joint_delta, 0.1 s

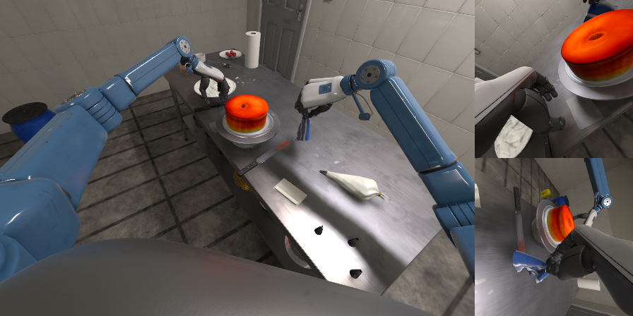R joints 56 31 -41 92 74 -73 -63, 847 -109 185, 50 4 -87, -8 100 0, 0, tips 21 54 178, 30 72 178, 6 70 177, -18 70 173, -40 73 155. L joints 75 37 -65 54 96 -67 -43, 948 332 132, 0 0 -100, -61 79 0, 60, tips 21 -26 177, 30 -107 178, 6 -107 178, -18 -108 172, -39 -110 155. Torso joints 381. Camera 137 19 652, 65 16 -75, 23 -97 0

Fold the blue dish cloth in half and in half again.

R470511524490533525469500t503532488i498484493m500495498r500500500l500500500 L500500500500500500500501t500500500i500500500m500500500l500500500
